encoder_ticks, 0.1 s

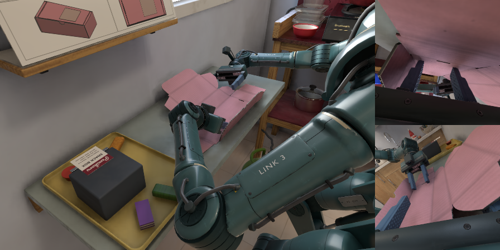R joints 49 27 -48 52 -49 81 -80, 535 -95 55, -12 98 -17, 96 7 -28, 108. L joints 36 44 -52 102 97 -52 123, 436 64 19, 7 -83 -56, 100 8 1, 50. Torso joints 326. Base. Camera 68 621 475, 54 -61 -58, -76 -65 -2
2602,2356,1500,2644,1494,2974,1135,108,2454,2551,1452,3205,3156,1452,3451,50,326,0,0,2048

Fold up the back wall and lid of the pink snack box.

2604,2355,1501,2642,1494,2974,1133,108,2450,2545,1444,3192,3147,1451,3447,50,326,0,0,2048
